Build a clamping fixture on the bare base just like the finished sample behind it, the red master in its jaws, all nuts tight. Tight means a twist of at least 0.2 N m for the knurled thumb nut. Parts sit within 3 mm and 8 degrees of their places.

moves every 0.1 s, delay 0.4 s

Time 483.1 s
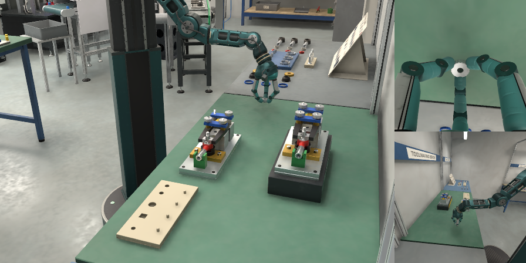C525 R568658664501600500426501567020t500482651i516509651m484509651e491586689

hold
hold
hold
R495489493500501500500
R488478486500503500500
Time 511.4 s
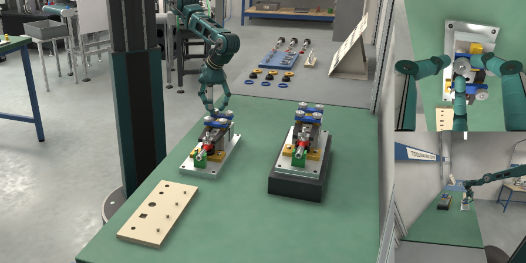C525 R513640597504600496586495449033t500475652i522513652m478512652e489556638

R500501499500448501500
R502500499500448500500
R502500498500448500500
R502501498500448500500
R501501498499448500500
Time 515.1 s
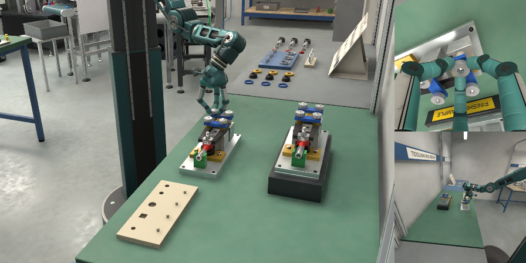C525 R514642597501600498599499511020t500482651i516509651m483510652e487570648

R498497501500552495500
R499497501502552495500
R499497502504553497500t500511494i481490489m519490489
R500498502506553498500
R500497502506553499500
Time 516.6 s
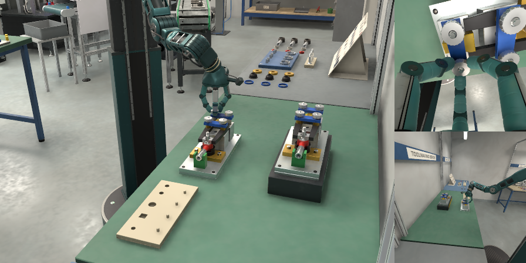C525 R514642597498600500402498479020t500482651i517510652m484509651e467583650

R498500501498549499500i481491489m519491489
R499500501499530499500i481491489m519491489
Ri482491489m518492490
R499499500499502500500i481491489m518492490
Ri481491489m518492490
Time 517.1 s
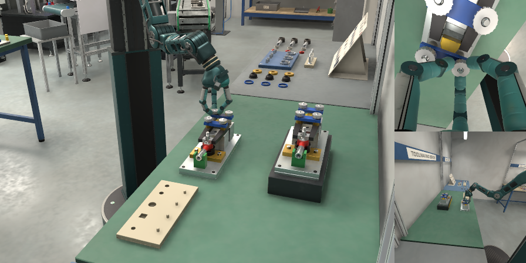C525 R514642597499600500420500560020t500482651i516509651m484509651e465592663

Ri482491490m518491490
Rt500509496i486493493m514493493
Rt500503499i495498498m505498498
Rt500499500i501500500m499500500
Rt500499500
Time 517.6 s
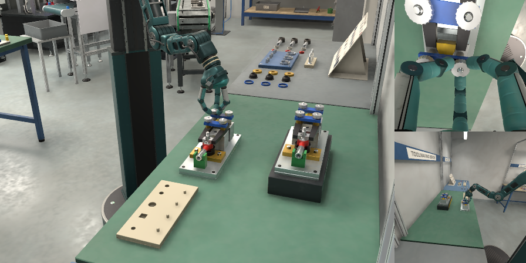C525 R514642597500600499426501568020t500482651i516509651m484509651e465592664

Rt500498500i501501500m499501500
Rt500498500i502501500m499501500
hold
Rm499501499
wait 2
R500500501501496500500t500498500i502501500m499501501
R502498500501477500500m498501501
R504495498500458501500t500497500m498501501
R503496498500449500500t500498501i501501501
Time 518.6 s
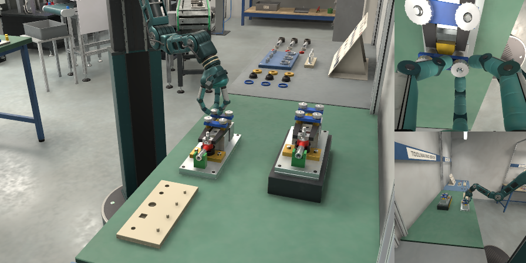C525 R514641597500600499426501568028t500478652i519511652m480511651e465592664

R500498501501446500500
R499499502501446500500
R499499503500446500500
R498500503501447500500
R498500503501447500500
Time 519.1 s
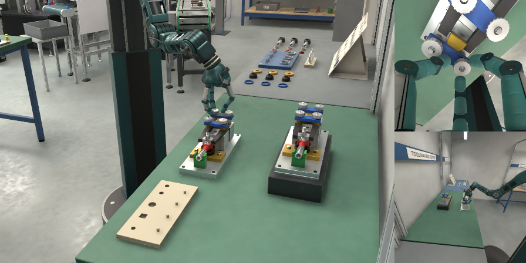C525 R515640597499600499400499501034t500475652i522513653m478512652e466587655

R499499502501447500500
R499500501500446501500
R499499499498446500500i500500499
R500498499496446499500
R499498500496447500500
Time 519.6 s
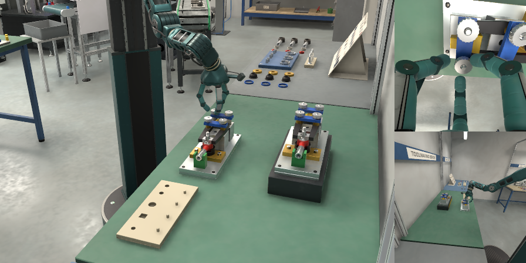C525 R514640598500600499445499416034t500474653i523513653m478512652e473573641

R499499500496447501500
R499499499497447502500
R500500500498446503500
R500500500501446504500
R498502500503448506500
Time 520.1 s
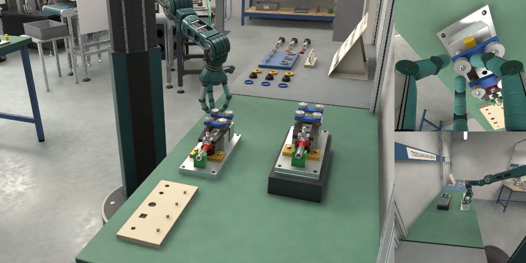C525 R513640597504600494542493409034t500474653i522513652m478512652e484557636

R499501499502453504500
R499501501501460502500
R498501501500461501500
R500501499500456501500
R502501498500450501500
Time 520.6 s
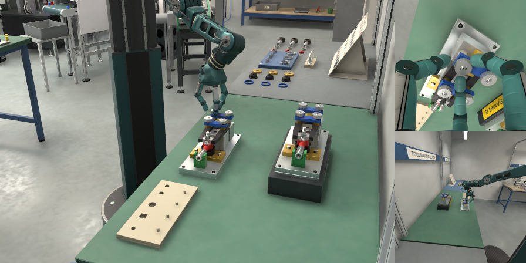C525 R513640597501600499599499483034t500474653i523513652m478512652e489561642

R504502499500447500500
R503503500499452500500
R502504501499471500500
R501504501
hold
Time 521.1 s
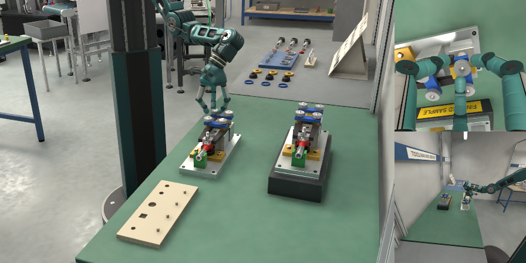C525 R513640597500600500577500564035t500474653i523513652m478513652e482580656

R501501500500500500500
hold
hold
Rt500504500i498499500m502499500
Rt500509500i493496500m507496500
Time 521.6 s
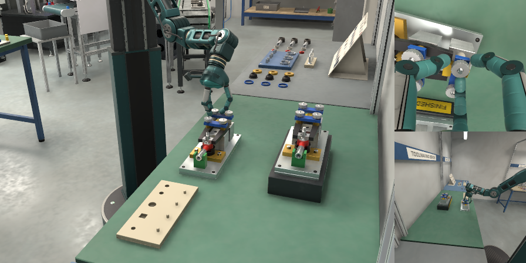C525 R514642597499600500558501582035t500474653i523513652m478513652e479584659

Rt500504500i497498500m502499500
Rt500508497i489494496m511494496
Rt500517491i479488488m521488487
Rt500525485i470483478m531482478
R499499500500505500500t500518490i478487486m523487485
R498497500500523499500t500517491i480488487m521488487
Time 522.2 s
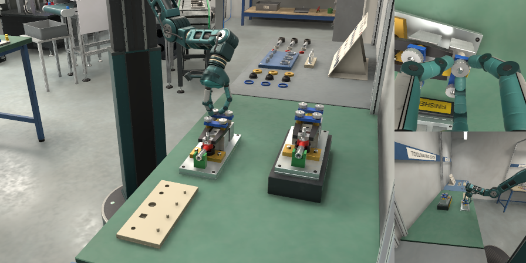C525 R514642597499600499558501582025t500480653i518511652m481511652e479584659

R496496500500542499500t500516492
R496496501500550500500t500519490i477487485m525486484
R495496502500550501500t500521488i474485482m528484481
R495496502500544500500t500523486i472484479m531482477
R496496502500539500500
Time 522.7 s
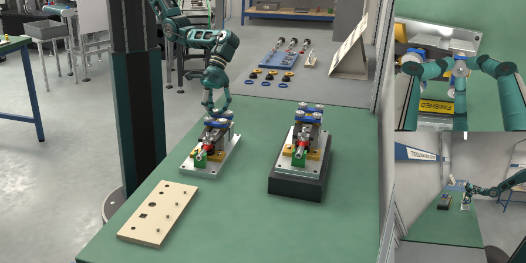C525 R514642597501600500575500566020t500482651i516509651m483510651e482579655

R497497502499538499500
R498497502498544496500t500522487i471484479
R499496502497549495500
R499496501498551495500
R499496501500552495500
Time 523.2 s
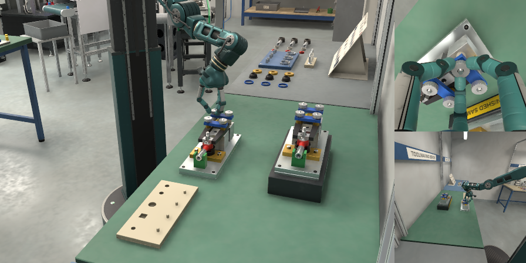C525 R514642597500600498599499489020t500483651i516509651m483510651e490561643

R499497501503552496500
R500497501504551497500
R500497502506552500500
R500496503506549501500
R500497504504541500500t500521488i470483477
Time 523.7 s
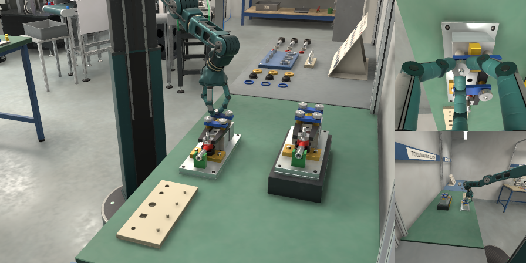C525 R514642597504600492551491414019t500484650i516509651m483510651e484558636

R499496504502533499500
R499496505501530499500
R500497504500537499500
R500498501500545499500i468483476
R499498500500544498500
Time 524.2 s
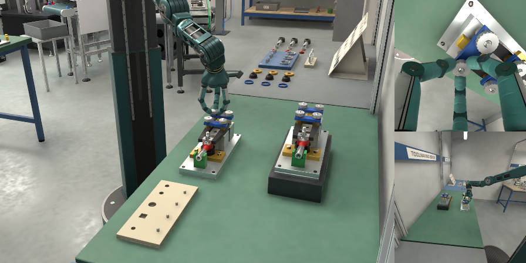C525 R514642597499600499469498405019t500484650i517510652m484509651e476567638

R499499500499537498500
R500499500499532499500
R500499500500530500500i469483477m530484478
R500499500499530499500
R499499499499530499500
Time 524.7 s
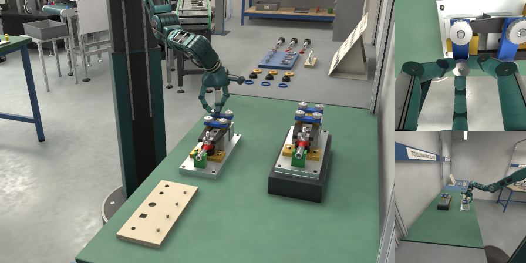C525 R514642597499600500414499448019t500483651i517510651m484509651e468581648

R497499500499530500500t500518489i468483476m531484477
R497500501499530500500i467483476m532483477
R498500500499522499500t500521489i468483477m530484478
Rt500522488i469484477m529485479
Ri469484477m529485479
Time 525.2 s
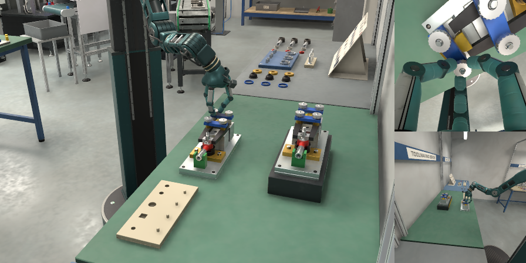C525 R515642597499600500400499500019t500484650i517510651m484509651e465588656

Ri469484478m529485479
Rt500521489i472485481m527486482
Rt500510496i486493493m513493493
Rt500499500i500500501m500500501
Ri501500500m499500500
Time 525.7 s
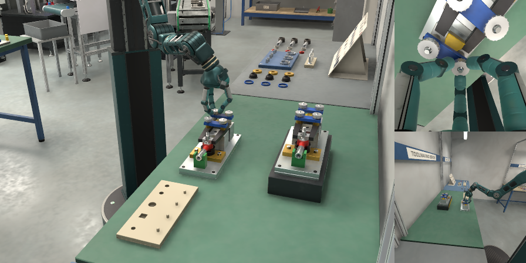C525 R514642597500600499403500523020t500482651i516509651m485509651e464590659

Rt500499500i501501500m499500500
Rt500499499i501501499m499501499
Rt500498499i502501499m498501499
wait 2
R500492500t500499501i501501501m498501501
R500482500t500498501i502501501m498501501
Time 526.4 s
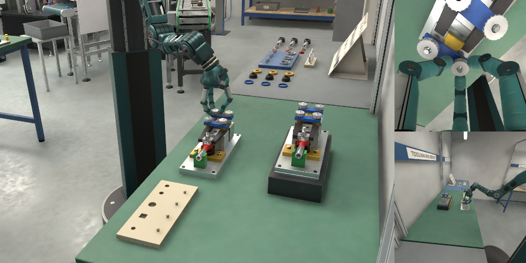C525 R514642597500600499403500524026t500478651i519511651m482510651e464590659

R500473500t500498501i502501501m498501501
R500469501t500498501m498501501
R500469500
R500472500
R500482500
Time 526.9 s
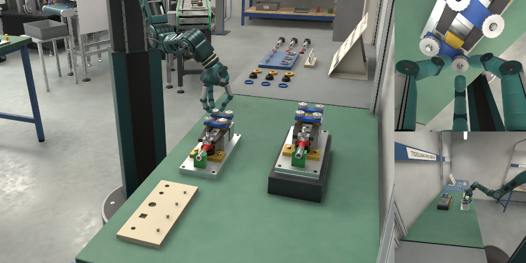C525 R514636597500600499403500524031t500476652i521512652m480512651e464589658

hold
R501499500
hold
R500500500t500499500i502501501m498501500
R497494504t500493500i507504501m494504500
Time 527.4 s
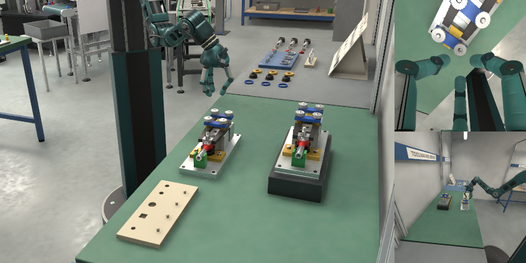C525 R514623597500600499403500524034t500474653i522512652m478513652e466588656

R493485509t500488500i511506500m489506500
R487479519t500484500i514508500m486508500
R480477529501501501500t500483500i515509500m484509500
R476477534t500484500i515509500m485509500
R475480536
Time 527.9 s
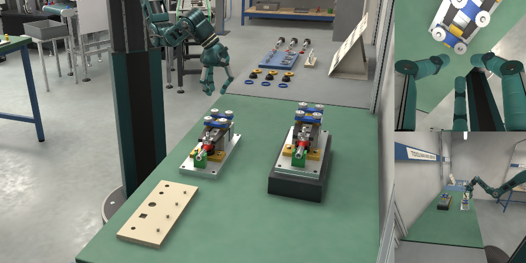C525 R513621598500600499403500524042t500470653i525515653m475514652e465588657

R478489532
R483499524i502501500
R490503514
hold
R500501501501499500500
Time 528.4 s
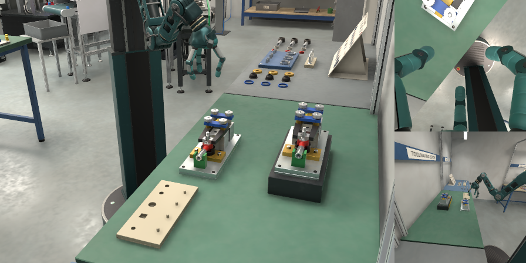C525 R502610614500600499403500525088t500448653i545526653m455526652e460594665

hold
hold
hold
hold
hold
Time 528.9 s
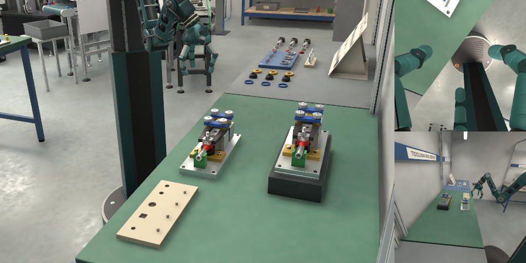C525 R498610620500600500403500524090t500447653i546527653m454527652e458596668

hold
R500500499
hold
hold
hold
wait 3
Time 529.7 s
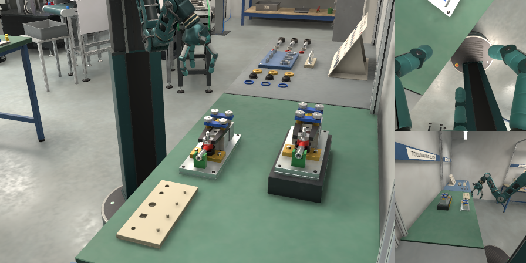C525 R498610619500600500403500524090t500447653i546527653m454527652e458596668

hold
hold
hold
hold
hold
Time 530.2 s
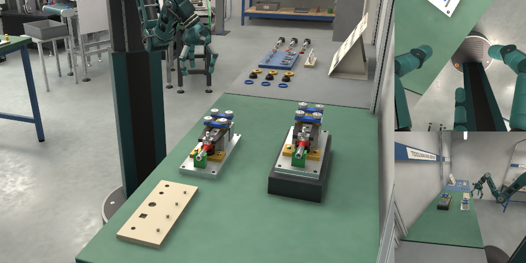C525 R498610619500600500403500524090t500447653i546527653m454527652e458596668

done
